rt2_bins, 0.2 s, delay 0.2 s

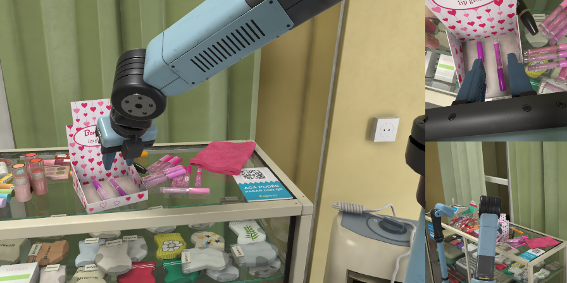R 219 764 1059, 26 59 -77, 91 -40 0, 34. Camera -214 253 1324, 79 52 -33, 56 -83 3

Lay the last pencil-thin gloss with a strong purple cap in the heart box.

0 121 114 146 128 128 128 7
